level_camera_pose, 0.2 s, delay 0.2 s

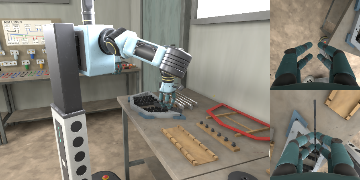R 166 384 964, -1 100 -1, -66 -1 -75, 0, tips 19 -7 130, 19 7 130, -19 7 131, -19 -7 131. L -153 303 1479, 0 100 0, 62 0 -78, 13, tips 19 14 131, 19 -14 131, -19 -14 131, -19 14 131. Base. Camera 467, -1 29 96, 100 2 0
R541596491499600499434499425000t500500500i500500500m500500500r500500500 L462576620500600500562500422013t500500500i500500500m500500500r500500500 B500500500

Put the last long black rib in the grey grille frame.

R529596518500600499494499400000t500519489i500472482m500470479r500531479 L462576620500600500562500422012m500501500
